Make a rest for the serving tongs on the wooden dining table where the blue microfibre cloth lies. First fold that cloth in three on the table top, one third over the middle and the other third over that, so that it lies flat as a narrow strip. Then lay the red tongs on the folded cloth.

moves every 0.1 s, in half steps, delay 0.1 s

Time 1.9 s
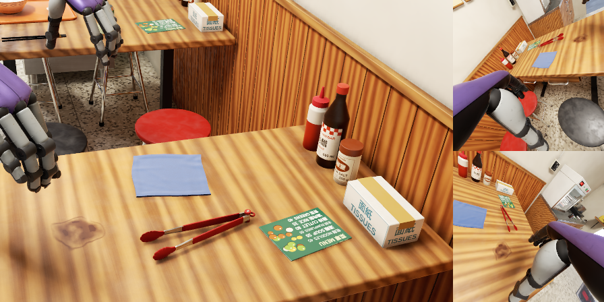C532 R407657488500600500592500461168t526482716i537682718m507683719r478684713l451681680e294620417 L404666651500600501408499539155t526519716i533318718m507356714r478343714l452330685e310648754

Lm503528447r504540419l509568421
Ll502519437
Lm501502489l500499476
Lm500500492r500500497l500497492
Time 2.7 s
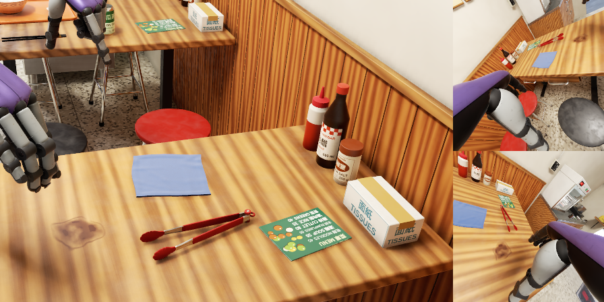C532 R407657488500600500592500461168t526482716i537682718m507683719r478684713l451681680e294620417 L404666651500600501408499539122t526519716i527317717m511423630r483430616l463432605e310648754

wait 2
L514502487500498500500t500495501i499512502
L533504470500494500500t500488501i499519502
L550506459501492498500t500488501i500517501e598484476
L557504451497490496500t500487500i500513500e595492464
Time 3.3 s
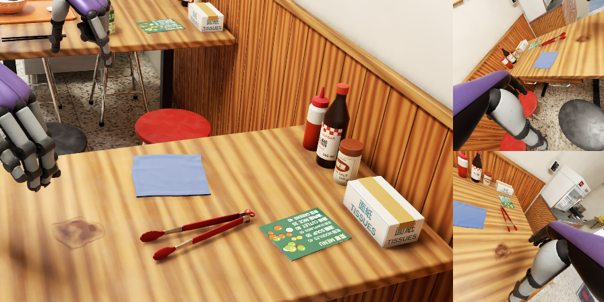C532 R407657488500600500592500461168t526482716i537682718m507683719r478684713l451681680e294620417 L408668646499600501407498536106t527510718i526333719m511423630r483430616l463432605e316648752

L561504447496490495500t500487500i500513500e586516443
L563506443496490495500t500487500i500514500e577532426
L567506441494490494500t500487500i500513500e570536418
L567506436495490493500t500487500i500513500e567528420
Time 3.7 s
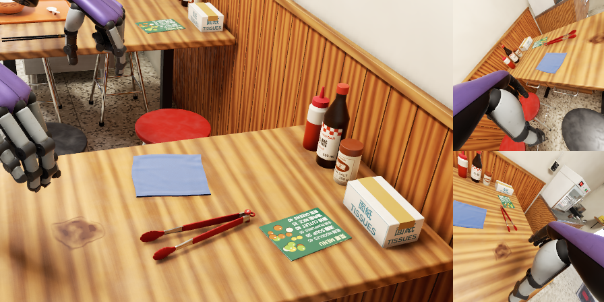C532 R407657488500600500592500461168t526482716i537682718m507683719r478684713l451681680e294620417 L422670635499600502404498528081t527494717i526350719m511423630r483430616l463432605e335649742

L567506436495490493500t500488500i500513500e565518424
L569506437495488493500t500489500i500512500e560518421
L569508437495488493500t500489500i500512495e552524414
L569508437495490493500t500489500i500512488
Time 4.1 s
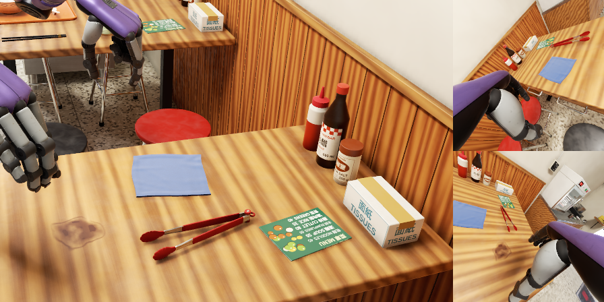C532 R407657488500600500592500461168t526482716i537682718m507683719r478684713l451681680e294620417 L438672621499600502402499519059t527479717i526366719m511423630r483430616l463432605e350652726

L569506437495490493500t500490500i502512481
L569506437496488491500t500490495i503511484
L569508437496488491500t500490489i502510491
L567508436496488491500t501490484i501509497
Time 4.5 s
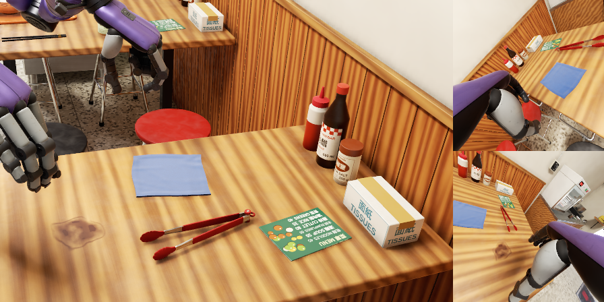C532 R407657488500600500592500461168t526482716i537682718m507683719r478684713l451681680e294620417 L453674608500600502401500510037t527465715i529382699m511424630r483430616l463432605e361655707

R497498501 L567506436496488491500t501491483i500506500
L567506436497488489500t502489488
L569508437497488489500t501491494i500502500
L569508437496490491500t501492499
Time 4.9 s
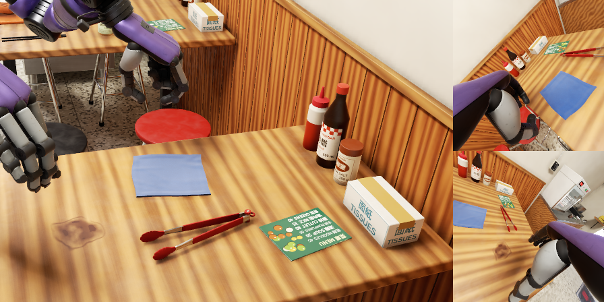C532 R407657488500600500592500461168t526482716i537682718m507683719r478684713l451681680e294620417 L469677594501600502400501501020t529452696i529388699m511424630r483430616l463432605e369655688

L568508439496486491500t499504504i501504498m500500499r500500499l500500499e530486416
L566510438497480489500t500499502i502510496m500500495r500499496l501499496
L566516438498484487500t501499499i500501500m500500501r500499500l501500500
L565522440497492489500t501494497m500500502r500500501
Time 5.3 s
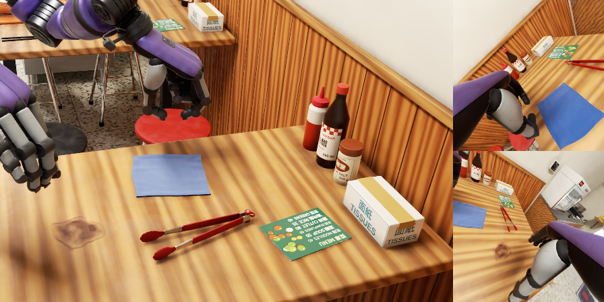C532 R407657488500600500592500461168t526482716i537682718m507683719r478684713l451681680e294620417 L484680581502600502401502489016t528451698i531394696m511424627r483430614l463431603e376652670

L562534445497494489500
L558544450
L548548454497496489500
L539544462497494489500
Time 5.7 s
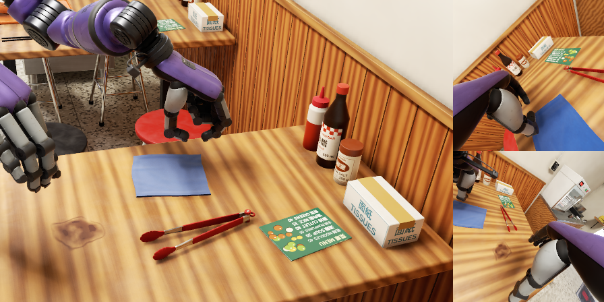C532 R407657488500600500592500461168t526482716i537682718m507683719r478684713l451681680e294620417 L498689569502600502401502486013t529446696i530390698m511424630r483430616l463432605e380647653

L529536473e502490460
L520526481497498489500
L512514491497498489500
hold
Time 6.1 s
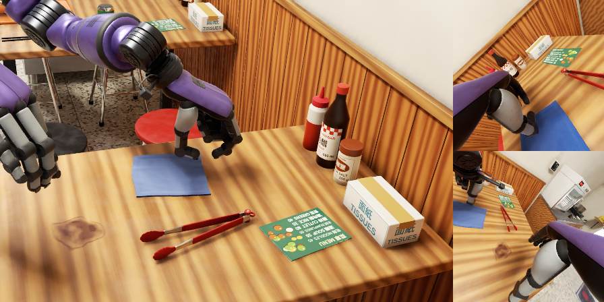C532 R407657488500600500592500461168t526482716i537682718m507683719r478684713l451681680e294620417 L505697563504600503402504483013t529446696i530390698m511424630r483430616l463432605e382644645

hold
hold
hold
hold
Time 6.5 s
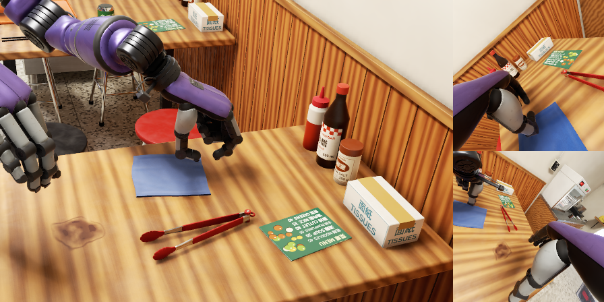C532 R407657488500600500592500461168t526482716i537682718m507683719r478684713l451681680e294620417 L505697563507600501402507482013t529446696i530390698m511424630r483430616l463432605e381645645

hold
L496494503
hold
hold
hold
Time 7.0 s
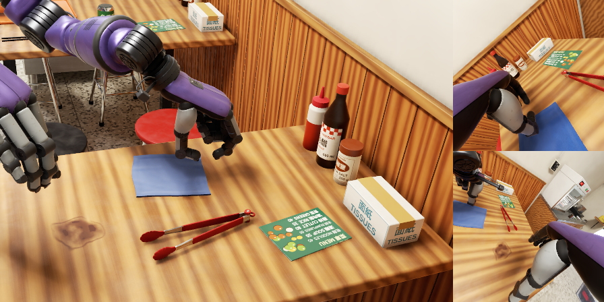C532 R407657488500600500592500461168t526482716i537682718m507683719r478684713l451681680e294620417 L505696563507600501402507482013t529446696i530390698m511424630r483430616l463432605e380646646

L497514505
L495530509
L495540513
L496538511500498500500
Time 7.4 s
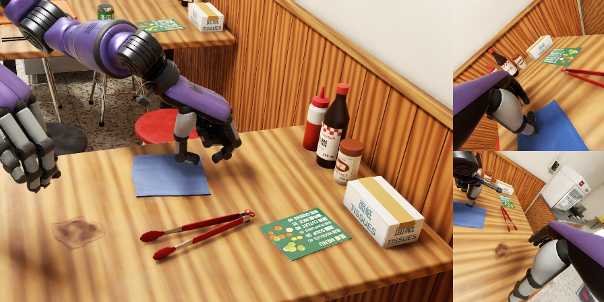C532 R407657488500600500592500461168t526482716i537682718m507683719r478684713l451681680e294620417 L505701564507600501402507482013t529446696i530390698m511424630r483430616l463432605e380647646

L495532509
L494526503
L496518503
L497512501
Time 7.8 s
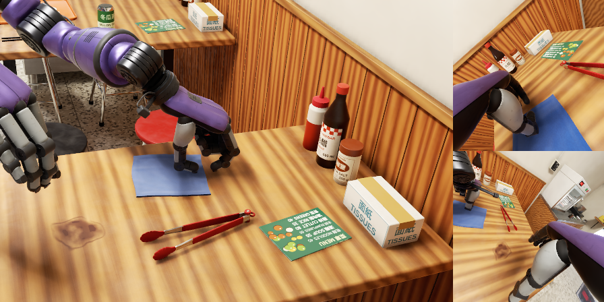C532 R407657488500600500592500461168t526482716i537682718m507683719r478684713l451681680e294620417 L504708565506600501402506482013t529446696i530390698m511424630r483430616l463432605e378649647

L498504499
hold
L497498501
hold
hold
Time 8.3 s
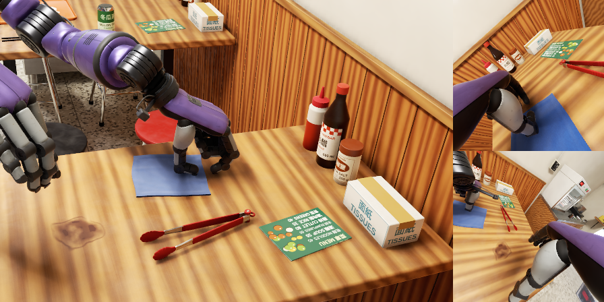C532 R407657488500600500592500461168t526482716i537682718m507683719r478684713l451681680e294620417 L504710565506600501402507482013t529446695i530390698m511424630r483430616l463432605e377650647

hold
Lt500501501
L499500502
hold
L497500501
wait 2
Lt500495500i500505500
hold
Li500505500
Lt500498500i500505500
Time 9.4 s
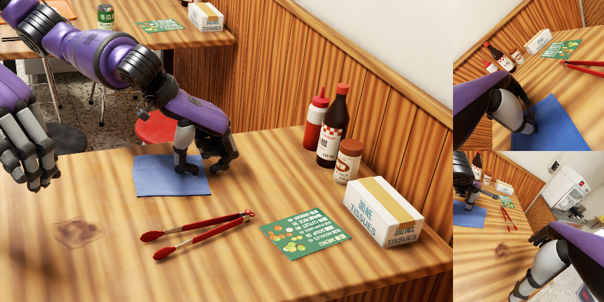C532 R407657488500600500592500461168t526482716i537682718m507683719r478684713l451681680e294620417 L504710565506600501402506482008t529443696i530393698m511424630r483430616l463432605e377650647

Lt500498500i501505500
Li501506500
Lt500497500i501506499
Lt500497500i500506499
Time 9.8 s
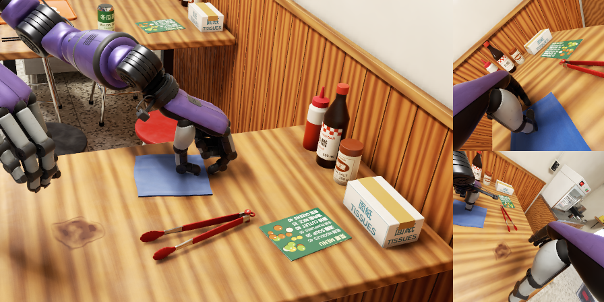C532 R407657488500600500592500461168t526482716i537682718m507683719r478684713l451681680e294620417 L504710565506600501402507482003t529440695i531398699m511424630r483430616l463432605e377650647

Lt500497500i500506499
L499500502t500497500i500505500
Lt500496500i500505500
Li501505500
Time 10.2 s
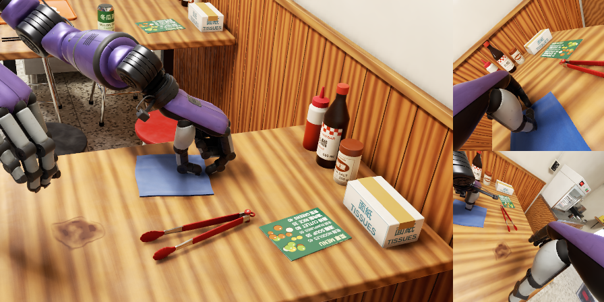C532 R407657488500600500592500461168t526482716i537682718m507683719r478684713l451681680e294620417 L504710565506600501402507482000t529437695i531404698m511424629r483430616l463432605e377650647

Lt500496501i501505500
L497500501t500496500i501505499
Lt500496500i500505499
Lt500497499i500504498l500500499
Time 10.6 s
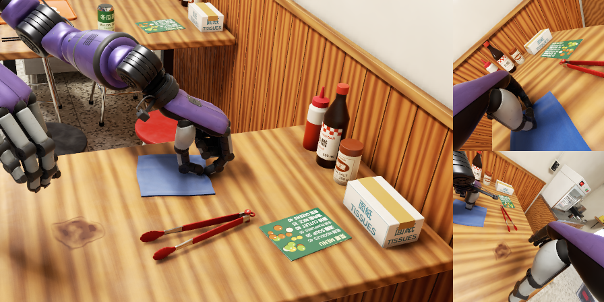C532 R407657488500600500592500461168t526482716i537682718m507683719r478684713l451681680e294620417 L504710565506600501402507482000t529433696i532408699m511424630r483430616l463432605e377650647

Lt501490496i502511494m500500496r500499496l500499496
Lt502483492i504518489m500501494r500500495l501500495
Lt502481491i504520488r500500495l501499495
Lt502481492m500500494r500500495l501499496
Lm500500494r500499495l501499496
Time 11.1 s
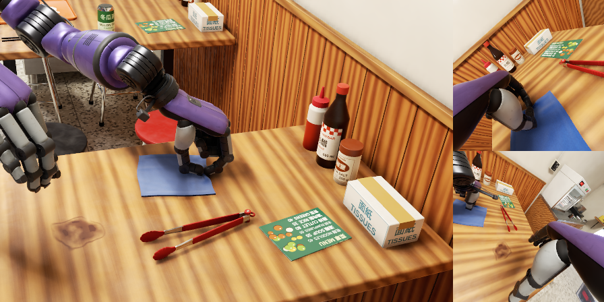C532 R407657488500600500592500461168t526482716i537682718m507683719r478684713l451681680e294620417 L504710565506600501402507482000t531432695i535409699m511425624r483430611l463431600e377650647

Lm500500494r500499495l501499496
L499500502m500500495r500499495l500499496
L495494502500500496500m500500495r499499495l500499496
L492490502502498488500m500499495r499499495l500499496
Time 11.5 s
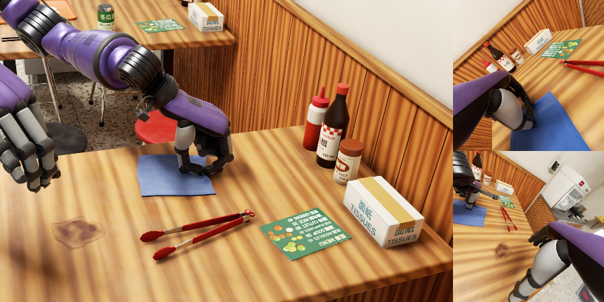C532 R407657488500600500592500461168t526482716i537682718m507683719r478684713l451681680e294620417 L504710565506600501402507482000t530432695i534409699m511425617r483429605l463429595e377650647

L489486503504496480500m500499496r499499496l500499496
L486482501507496472500m500498497r500498497l500499497
L482480499508496468500m500498498r500498498l500499498
L479482497508494468500m500498498r500497499l500499499
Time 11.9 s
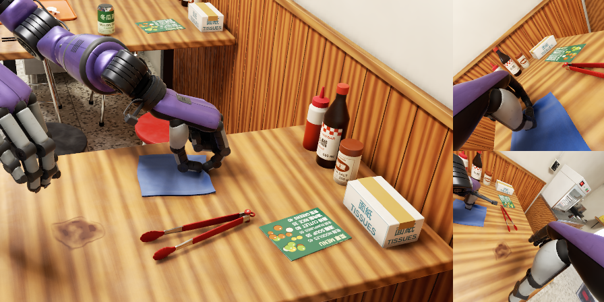C532 R407657488500600500592500461168t526482716i537682718m507683719r478684713l451681680e294620417 L503707566521598504404521480000t530431695i534409699m511423612r483428599l462428590e373655651

L480486498508494468500r499497499
L479490497508494468500
L476492498510492469500r499499499
L472492496510492469500
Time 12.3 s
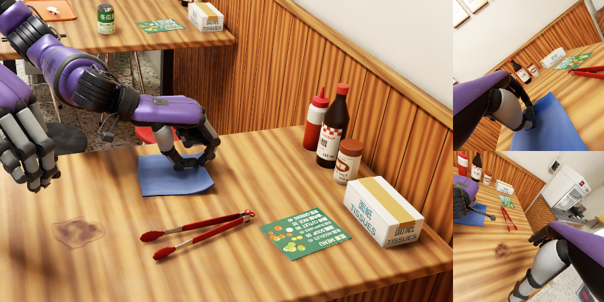C532 R407657488500600500592500461168t526482716i537682718m507683719r478684713l451681680e294620417 L501703566544589511414545478000t530431695i534409699m511421610r482425598l461427589e366662654

L465494492508496477500e489508478
L459496491504498489500e492506482
L458498493502500501500e493504484
L462500490500502509500e496502486
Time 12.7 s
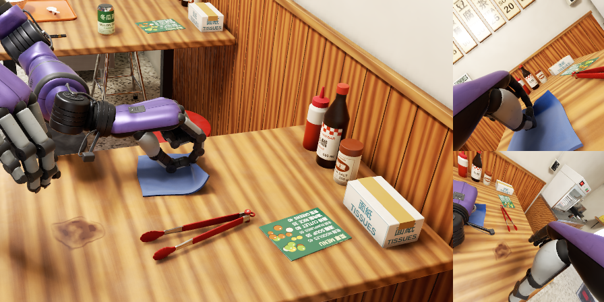C532 R407657488500600500592500461168t526482716i537682718m507683719r478684713l451681680e294620417 L494702566559579516424561477000t530431695i534409699m511421610r482425598l461427589e362666654

L471504491498504517500
L482510492494508527500
L489510494493510530500
L493506496493510528500
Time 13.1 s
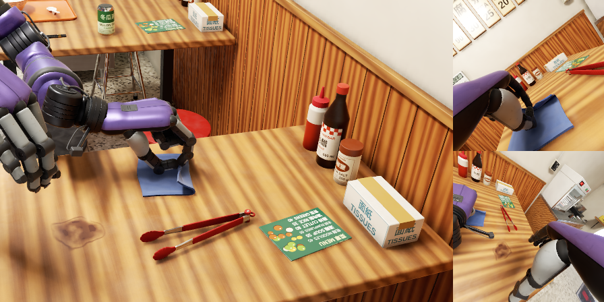C532 R407657488500600500592500461168t526482716i537682718m507683719r478684713l451681680e294620417 L487704564550586513417552479000t530431695i534409698m511421610r482425598l461427589e361667656

L495504497495508522500
L496502498496506516500
L498500499498504508500
hold
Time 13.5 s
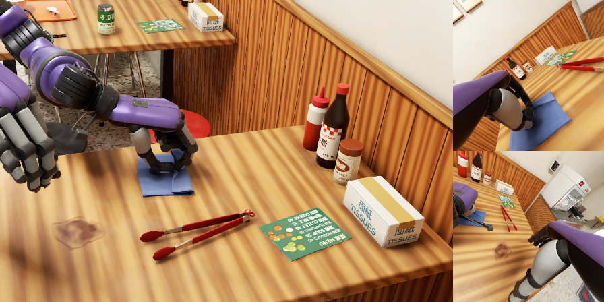C532 R407657488500600500592500461168t526482716i537682718m507683719r478684713l451681680e294620417 L486706562535594507408535483000t530431696i534409698m511421610r482425598l461427589e362665657

L497496501498500499500
hold
hold
hold
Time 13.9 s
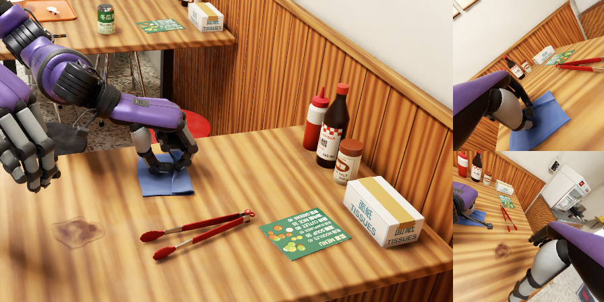C532 R407657488500600500592500461168t526482716i537682718m507683719r478684713l451681680e294620417 L485706562534594506408534483000t530431696i534409698m511421610r482425598l461427589e363665657

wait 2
L497496501t502485493i502516490m500500501r500500501l501501501
L496496500499500502500t500497496i499502495m500502508r500504505l502503504
L496496500500500504500t499510500i496486499m500502515r500502509l501502508
L496496500500500509500t499515501i495480500m500499514r500503510l501503509
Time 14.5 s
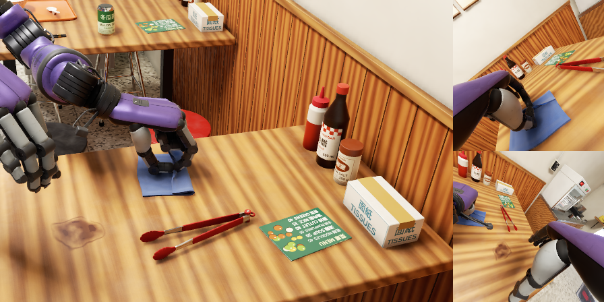C532 R407657488500600500592500461168t526482716i537682718m507683719r478684713l451681680e294620417 L485706562534594506407534483000t530432695i535409698m511422612r482426600l461428590e362666657

L496496500497500514500t500516502i496480502m500500507
L496494500497500519500t500508501i498491501m500500504r500500503l501500503
L496492500496500520500m500500503r500500504l501500503
L497486501496500520500t500499500i500501500m499500504l501500503
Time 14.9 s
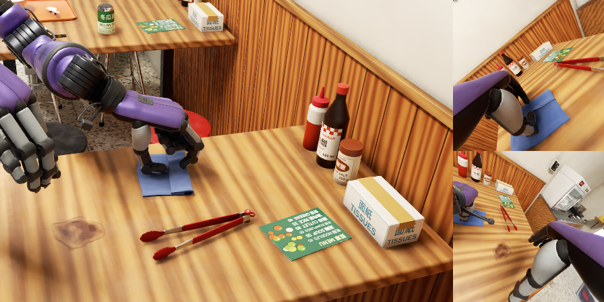C532 R407657488500600500592500461168t526482716i537682718m507683719r478684713l451681680e294620417 L484706562524597504405524483015t529447696i529388698m511423625r482429609l462431599e364664655

L494476499497500519500r500500504l500500503e530470471
L489466499498500517500m500501502r500500503l501500503
L472466496498500515500r500501503l501501502
L454474493498500515500m500500501
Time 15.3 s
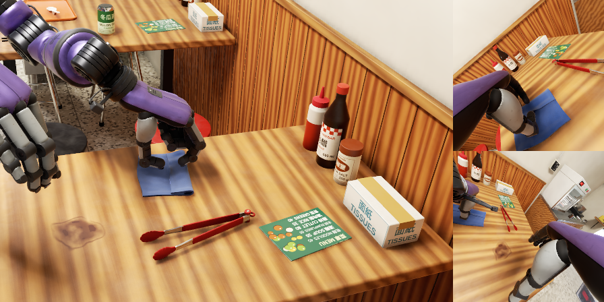C532 R407657488500600500592500461168t526482716i537682718m507683719r478684713l451681680e294620417 L482703561510599501402510482014t529446696i530388698m511424629r482429614l462431603e368660653

L444484490499500511500
L441492490501500507500i500501500
L446500491502500505500
L452504492
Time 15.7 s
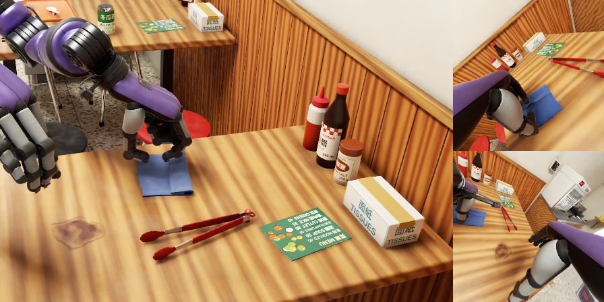C532 R407657488500600500592500461168t526482716i537682718m507683719r478684713l451681680e294620417 L471699559503600499402502482014t529446696i530388698m511424630r483430616l463432604e366662652

L464504494
L474502497
L485500498
L494500499
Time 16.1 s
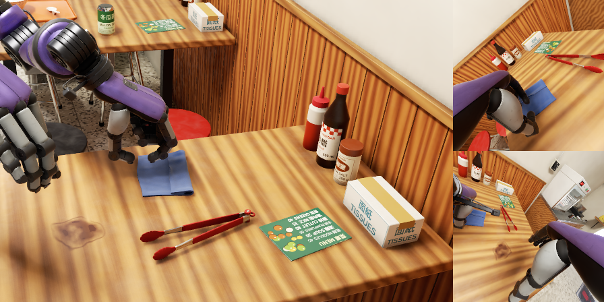C532 R407657488500600500592500461168t526482716i537682718m507683719r478684713l451681680e294620417 L463699558502600499402502482014t529446696i530388698m511424630r483430616l463432604e363665652

hold
hold
L497510501502498501500e507492488
L493524501502496501500e503496486
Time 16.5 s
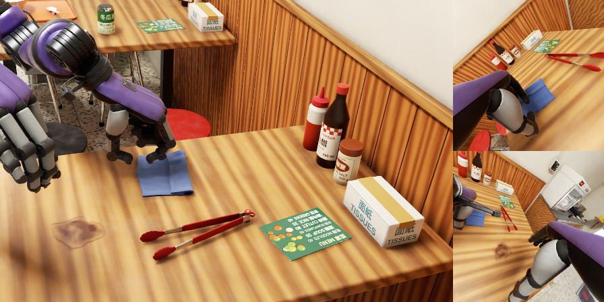C532 R407657488500600500592500461168t526482716i537682718m507683719r478684713l451681680e294620417 L462700558501600500402501482014t529446696i530388698m511424630r483430616l463432604e363664651

L493532501500496500500
L493530501500496500500
L495524502
L497518501
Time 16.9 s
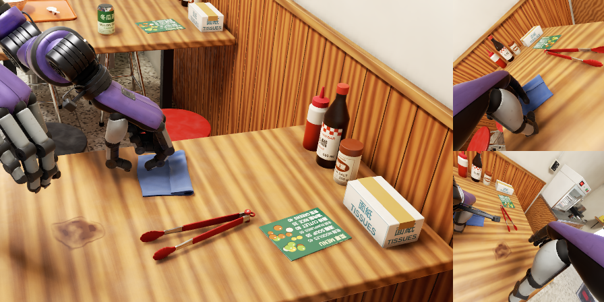C532 R407657488500600500592500461168t526482716i537682718m507683719r478684713l451681680e294620417 L461706558500600501402500479014t529446696i530388698m511424630r483430616l463432604e362666651

L498514499
L497510501
L497504501
Li500501500
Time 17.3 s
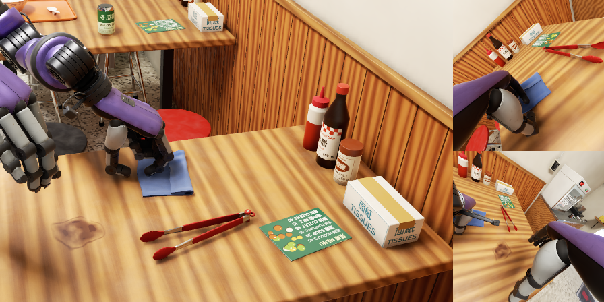C532 R407657488500600500592500461168t526482716i537682718m507683719r478684713l451681680e294620417 L461710557500600501402500479014t529446696i530389698m511424630r483430616l463432604e361667651

hold
Li500502500
Lt500496500i500505500
hold
Lt500496500i501505500
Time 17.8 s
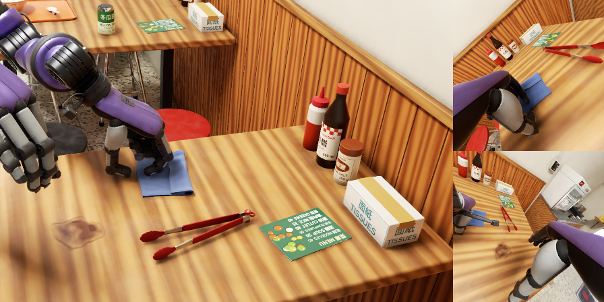C532 R407657488500600500592500461168t526482716i537682718m507683719r478684713l451681680e294620417 L461710557500600501402501479011t529444696i530391698m511424630r483430616l463432604e361667651

Lt500497500i501505500
Li501505500
Lt500498500i500505500
Lt500497500i500505500
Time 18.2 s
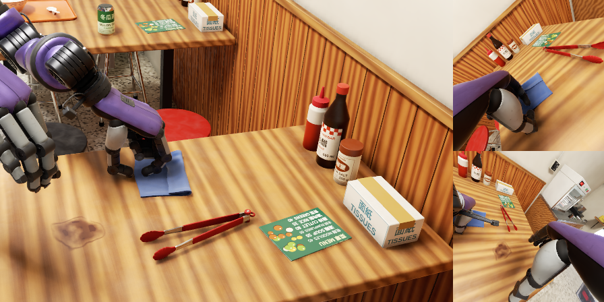C532 R407657488500600500592500461168t526482716i537682718m507683719r478684713l451681680e294620417 L461710558500600501402501479004t529441696i531396698m511424630r483430616l463432604e361667651

Lt500497500i500505500
Lt500496499i500505500
Lt500496499i500505500
L499502502t500496500i500505500
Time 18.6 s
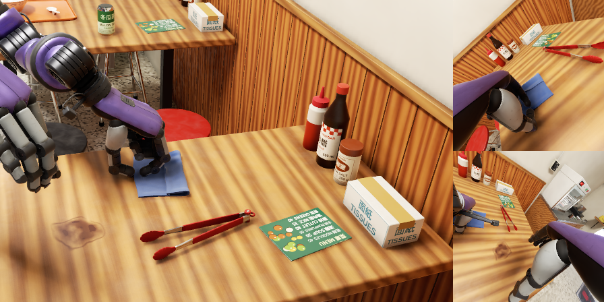C532 R407657488500600500592500461168t526482716i537682718m507683719r478684713l451681680e294620417 L461710558500600501402501479000t529437696i531401698m511424629r483430616l463432604e361667651

Lt500497500i501505500
Lt500497500i501505500
Lt500496500i501505500
Lt500496500i500504500
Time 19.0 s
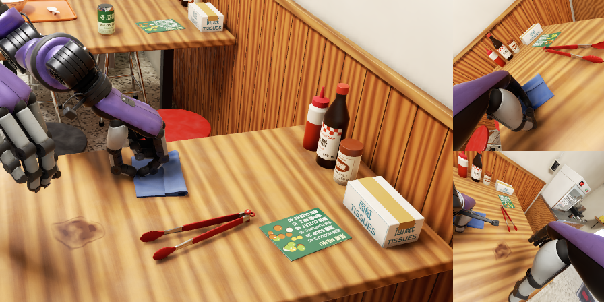C532 R407657488500600500592500461168t526482716i537682718m507683719r478684713l451681680e294620417 L461710558500600501402501479000t530433696i532406698m511424630r483430616l463432604e361667651

Lt500495500i499500500
Lt500499499i500501499
Lt500492496i501508496m500500497r500500497l500499498
Lt502486493i503515493m500501494r500500495l501499495
Lt502480491i503519490r500500495
Lm500500494r500500495l501499496
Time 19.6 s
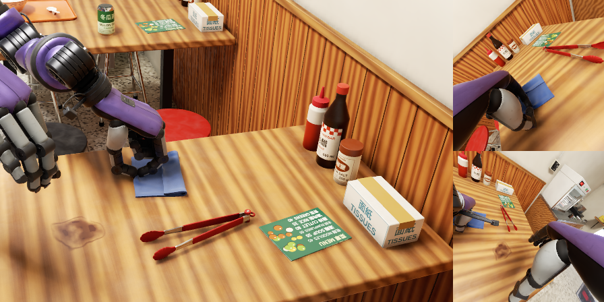C532 R407657488500600500592500461168t526482716i537682718m507683719r478684713l451681680e294620417 L461710558500600501402500479000t530432696i532408698m511424626r483430612l463431601e361667651

Lm500500494r500499495l501499496
Lr500499495l501499496
Lm500500495r500499495l501499496
Lm500500495r500499495l500499496
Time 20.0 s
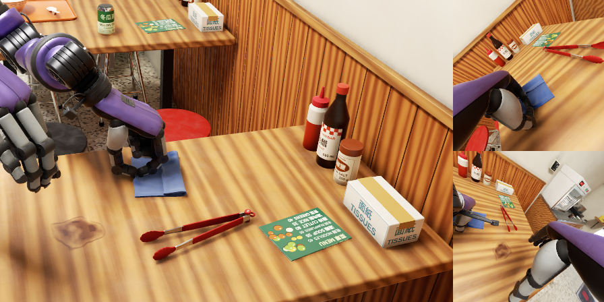C532 R407657488500600500592500461168t526482716i537682718m507683719r478684713l451681680e294620417 L461710558500600501402500479000t530431696i532408697m511424619r483429606l463430596e361667651

L499498502m500500495r500499495l500499496
L500494500498498508500m500499495r499499495l500499496
L504490502496496516500m500499496r499498496l500499497
L511484501493494526500m500498497l500498498e545456468
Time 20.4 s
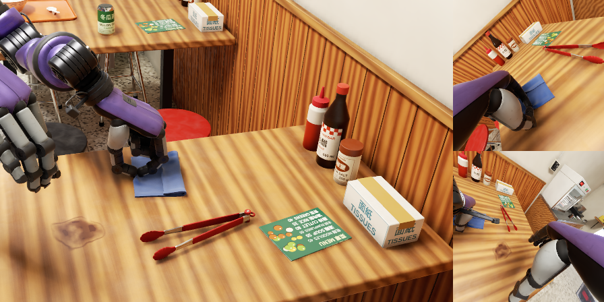C532 R407657488500600500592500461168t526482716i537682718m507683719r478684713l451681680e294620417 L461710557496600499403496478000t529431696i532408698m512423613r483428600l462428591e361666650

L513478501492494532500m500498498r500497498l500499499e563438473
L517476502491494534500e569430474
L516478504491494534500r499498499e566428475
L516480504489494533500e562428475
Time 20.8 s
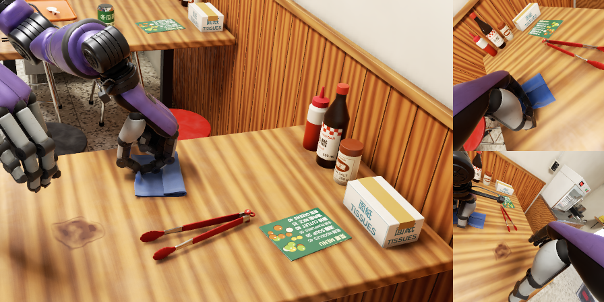C532 R407657488500600500592500461168t526482716i537682718m507683719r478684713l451681680e294620417 L462707557473596493407472474000t529431696i532408698m512421610r483426598l461427589e371657647

L517482502487494532500e558426477
L519486503487494532500e556422474
L522486505487494532500e552418467
L526486507488494530500e543418455
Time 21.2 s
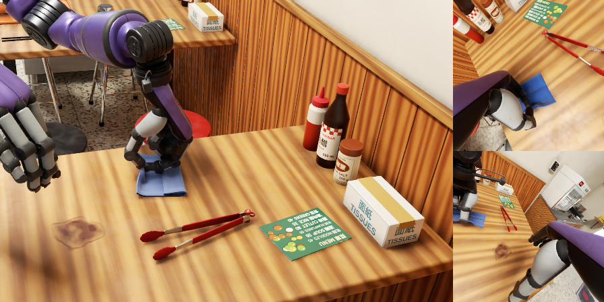C532 R407657488500600500592500461168t526482716i537682718m507683719r478684713l451681680e294620417 L465704557449585485420447474000t529431696i532408698m512421610r482425598l461427589e383642644

L527488508489494524500
L532490508492496510500
L537494511i504518490
L536494513503498486500
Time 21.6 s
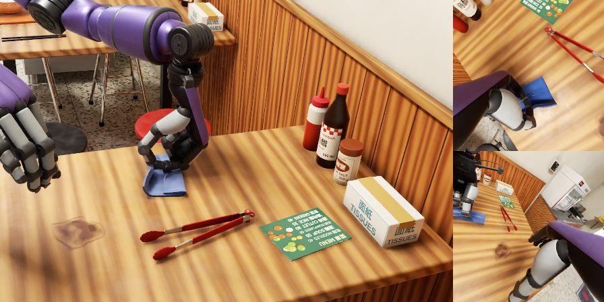C532 R407657488500600500592500461168t526482716i537682718m507683719r478684713l451681680e294620417 L471702558434572478432431477000t529431696i532408698m512421610r482425598l461427589e391627636

L533498511504500480500
L526500510507504470500
L518502508510506465500t502482491i494514491
L511504509511506463500
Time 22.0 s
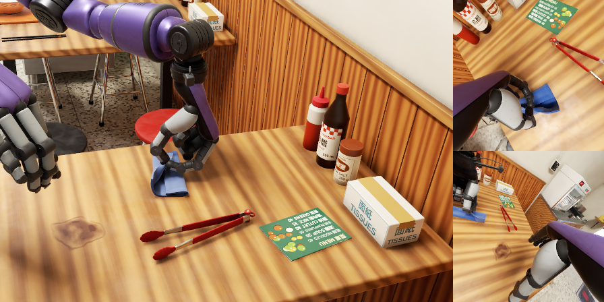C532 R407657488500600500592500461168t526482716i537682718m507683719r478684713l451681680e294620417 L479702561445582483422442476000t529429695i542412697m512421610r482425598l461427589e392626638

L510504508509508464500i496515491
L511506506507508472500i501517490
L509506505505506478500
L506504506504504484500t505483492
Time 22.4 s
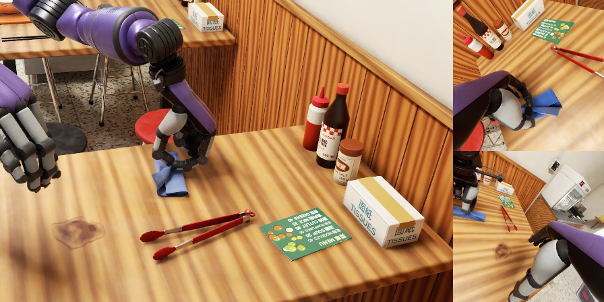C532 R407657488500600500592500461168t526482716i537682718m507683719r478684713l451681680e294620417 L483704562467594491409466476000t524428695i534410698m512421610r482425598l461427589e387637648

L504500502501504489500t509482492i504518490
L501498503500502496500
hold
L499498502500500500500
